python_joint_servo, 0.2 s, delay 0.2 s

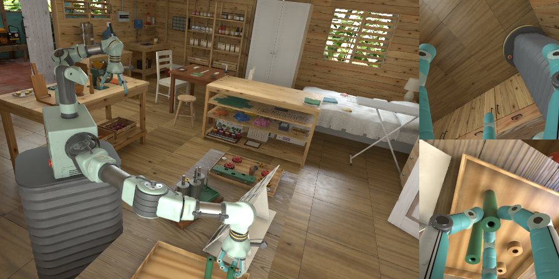R joints 106 76 -117 52 -110 99 -85, 397 -710 107, 1 0 -100, -87 -49 0, 23, tips 0 -17 147, 18 11 147, -17 10 147. L joints -2 122 27 100 -102 133 -90, 329 438 414, 0 0 -100, 44 -90 0, 142, tips 0 82 147, 71 -41 147, -71 -41 147. Torso joints 427. Base. Camera -95 -1201 910, 51 74 -43, 85 -52 10
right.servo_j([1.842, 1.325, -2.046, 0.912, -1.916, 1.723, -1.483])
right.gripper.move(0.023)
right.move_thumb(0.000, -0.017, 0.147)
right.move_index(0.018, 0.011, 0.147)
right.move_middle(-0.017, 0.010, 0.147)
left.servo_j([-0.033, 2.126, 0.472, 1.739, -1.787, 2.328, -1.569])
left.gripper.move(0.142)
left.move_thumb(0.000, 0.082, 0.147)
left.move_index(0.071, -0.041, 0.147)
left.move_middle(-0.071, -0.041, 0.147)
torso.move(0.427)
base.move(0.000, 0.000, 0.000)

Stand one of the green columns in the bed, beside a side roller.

right.servo_j([1.875, 1.330, -2.050, 0.923, -1.944, 1.755, -1.489])
right.gripper.move(0.005)
right.move_thumb(0.000, 0.001, 0.138)
right.move_index(-0.002, -0.001, 0.135)
right.move_middle(0.004, -0.002, 0.134)
left.servo_j([-0.032, 2.126, 0.471, 1.739, -1.788, 2.329, -1.570])
